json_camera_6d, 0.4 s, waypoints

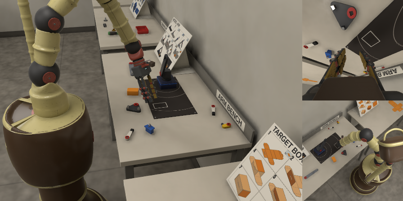R 3 -20 1542, 34 92 21, 57 -38 73, 50. Base. Camera 901, 0 -85 -53
{"arm": {"position": [0.003, -0.020, 1.542], "rotation": [-0.748, 0.123, 0.653, 0.572, -0.381, 0.727], "gripper": 0.050}, "base": [0.000, 0.000, 0.000]}

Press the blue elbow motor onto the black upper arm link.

{"arm": {"position": [-0.010, 0.075, 1.401], "rotation": [-0.691, -0.361, 0.626, 0.723, -0.355, 0.593], "gripper": 0.050}, "base": [0.000, 0.000, 0.000]}
